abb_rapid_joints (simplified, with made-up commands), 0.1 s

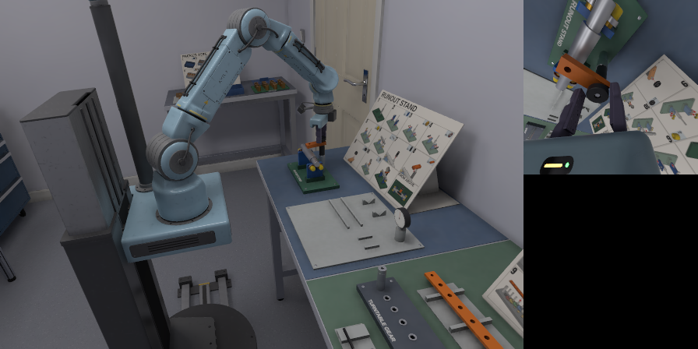R joints -25 39 -5 94 -11 55 44, 569 207 146, 0 0 -100, 64 77 0, 39. Torso joints 537. Base. Camera 165 -891 611, 13 88 -46, 98 -19 -8
MoveAbsJ [-25.1,39.4,-4.5,93.8,-10.6,54.9,44.3], v10, fine, tool0;
g_MoveTo 38.6;
Set_torso [536.8];
Set_base [0.0,0.0,0.0];

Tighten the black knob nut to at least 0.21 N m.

MoveAbsJ [-20.8,38.6,3.0,95.2,-16.9,54.1,22.1], v300, fine, tool0;
Set_base [0.0,-0.1,0.0];
